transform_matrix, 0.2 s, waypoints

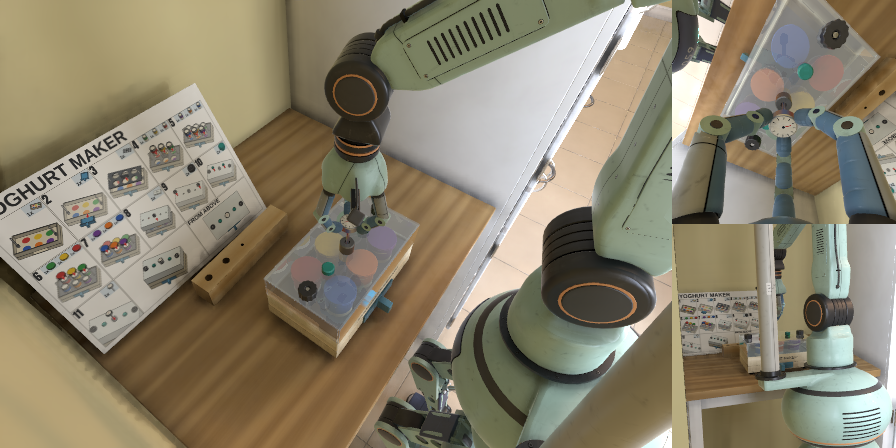R 292 80 1030, 0 0 -100, 100 9 0, 27, tips 0 -22 146, 18 10 145, -19 10 145. Base. Camera 85 437 1527, 34 -53 -78, -81 -59 4
matrix: -0.085 0.996 0.003 0.292 0.996 0.085 -0.004 0.080 -0.004 0.003 -1.000 1.030; gripper: 0.027; thumb: 0.000 -0.022 0.146; index: 0.018 0.010 0.145; middle: -0.019 0.010 0.145
base: 0.000 0.000 0.000

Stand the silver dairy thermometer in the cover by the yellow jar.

matrix: -0.085 0.996 0.003 0.292 0.996 0.085 -0.004 0.080 -0.004 0.003 -1.000 1.025; gripper: 0.012; thumb: 0.000 -0.014 0.143; index: 0.007 0.004 0.140; middle: -0.008 0.005 0.140
